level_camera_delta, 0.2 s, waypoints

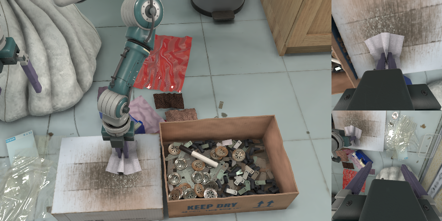R -340 588 449, 0 100 0, -100 0 -6, 80. L -127 854 413, 0 100 -8, -100 0 2, 6. Camera 986, 0 84 55, 100 1 0

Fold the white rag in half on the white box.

R500500501 L500501501500500500498
